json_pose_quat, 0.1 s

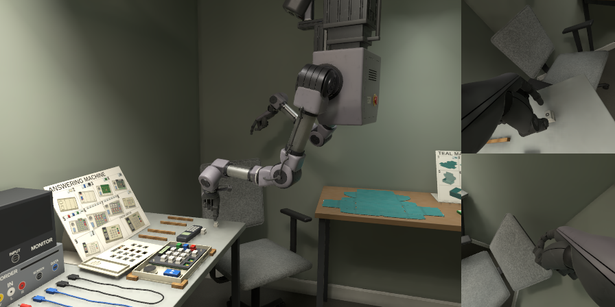R 592 -425 369, 0 0 -100, 100 0 0, 0, tips 33 78 94, 26 110 121, 5 40 64, -11 37 59, -27 36 54. L 514 142 51, 0 0 -100, -56 83 0, 15, tips 15 -25 125, 22 -67 126, 5 -43 74, -11 -40 66, -27 -38 59. Base. Camera -374 1344 543, 55 -82 -14, -83 -56 -1
{"right": {"position": [0.592, -0.425, 0.369], "rotation": [0.000, -0.707, -0.707, -0.001], "gripper": 0.000, "thumb": [0.033, 0.078, 0.094], "index": [0.026, 0.110, 0.121], "middle": [0.005, 0.040, 0.064], "ring": [-0.011, 0.037, 0.059], "little": [-0.027, 0.036, 0.054]}, "left": {"position": [0.514, 0.142, 0.051], "rotation": [0.000, 0.292, -0.956, 0.001], "gripper": 0.015, "thumb": [0.015, -0.025, 0.125], "index": [0.022, -0.067, 0.126], "middle": [0.005, -0.043, 0.074], "ring": [-0.011, -0.040, 0.066], "little": [-0.027, -0.038, 0.059]}, "base": [0.000, 0.000, 0.000]}

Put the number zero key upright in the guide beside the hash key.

{"right": {"index": [0.027, 0.110, 0.121]}, "left": {"position": [0.514, 0.142, 0.037], "index": [0.022, -0.068, 0.126], "middle": [0.005, -0.043, 0.073], "ring": [-0.012, -0.040, 0.065]}}
